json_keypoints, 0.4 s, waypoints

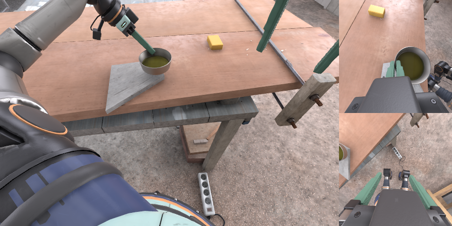R 409 39 369, 0 0 -100, 0 -100 0, 80. L 469 418 192, 43 -42 -80, -51 -85 17, 5. Camera 98 45 533, 47 37 -80, 62 -79 0
{"right": {"points": [409.2, 38.8, 489.2, 409.2, 88.9, 369.2, 409.1, -11.1, 369.2]}, "left": {"points": [417.4, 468.4, 287.8, 462.5, 408.0, 193.6, 474.9, 428.8, 189.5]}}

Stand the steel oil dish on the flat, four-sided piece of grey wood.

{"right": {"points": [409.0, 38.8, 489.2, 409.2, 88.8, 369.2, 409.0, -11.2, 369.2]}, "left": {"points": [386.2, 513.5, 288.2, 426.5, 451.6, 193.1, 438.3, 467.5, 189.9]}}
